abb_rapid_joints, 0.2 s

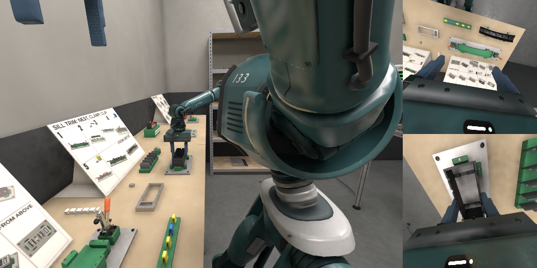R joints 103 86 -121 125 -100 75 -49, 324 -364 52, 0 0 -100, 100 0 0, 50. L joints 141 43 -96 94 131 -115 58, 359 211 456, 0 0 -100, 0 100 0, 110. Torso joints 418. Base. Camera 193 468 386, 3 -96 -27, -100 -2 -2
T_ROB_R: MoveAbsJ [103.0,85.7,-121.0,125.2,-100.0,74.7,-49.1], vmax, fine, tool0;
T_ROB_R: g_MoveTo 49.7;
T_ROB_L: MoveAbsJ [140.6,43.5,-96.3,93.8,130.5,-114.8,57.6], vmax, fine, tool0;
T_ROB_L: g_MoveTo 110.0;
Set_torso [418.2];
Set_base [0.0,0.0,0.0];

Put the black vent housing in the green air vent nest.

T_ROB_R: MoveAbsJ [102.7,85.7,-121.1,125.1,-100.3,74.3,-49.1], vmax, fine, tool0;
T_ROB_R: g_MoveTo 45.0;
